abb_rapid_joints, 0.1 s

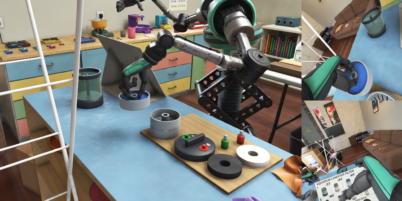R joints 61 46 -27 109 -89 60 -130, 520 -67 393, -14 85 -51, 97 22 12, 96, tips 15 -12 123, 21 106 124, 4 106 125, -13 107 122, -28 104 102. L joints -15 59 43 103 69 -74 -13, 427 552 158, 0 7 -100, -100 5 0, 18, tips 15 -29 124, 24 -63 125, 6 -62 125, -10 -40 58, -21 -40 53. Torso joints 224. Base. Camera 309 1463 526, 6 -92 -39, -100 -7 1
T_ROB_R: MoveAbsJ [61.1,46.2,-27.2,109.4,-88.7,59.8,-130.2], vmax, fine, tool0;
T_ROB_R: g_MoveTo 96.0;
T_ROB_R: Set_thumb [15.0,-12.0,123.1];
T_ROB_R: Set_index [21.1,105.6,124.2];
T_ROB_R: Set_middle [4.0,106.2,125.3];
T_ROB_R: Set_ring [-12.5,106.7,121.6];
T_ROB_R: Set_little [-28.1,104.4,102.2];
T_ROB_L: MoveAbsJ [-15.0,59.4,43.4,102.9,69.3,-73.8,-13.4], vmax, fine, tool0;
T_ROB_L: g_MoveTo 18.1;
T_ROB_L: Set_thumb [15.1,-29.3,124.0];
T_ROB_L: Set_index [24.1,-63.2,125.5];
T_ROB_L: Set_middle [5.8,-61.7,125.3];
T_ROB_L: Set_ring [-9.7,-39.9,58.5];
T_ROB_L: Set_little [-21.1,-39.6,53.0];
Set_torso [224.0];
Set_base [0.0,0.0,0.0];

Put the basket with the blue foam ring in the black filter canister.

T_ROB_R: MoveAbsJ [61.1,46.2,-27.2,109.3,-88.6,59.9,-130.3], vmax, fine, tool0;
T_ROB_L: MoveAbsJ [-5.1,70.9,28.3,95.6,76.4,-67.7,-12.9], vmax, fine, tool0;
T_ROB_L: g_MoveTo 3.7;
T_ROB_L: Set_thumb [16.8,-47.7,118.6];
T_ROB_L: Set_index [22.2,-53.7,122.3];
T_ROB_L: Set_middle [5.4,-53.1,121.9];
T_ROB_L: Set_ring [-9.7,-40.9,57.3];
T_ROB_L: Set_little [-20.9,-40.0,52.4];
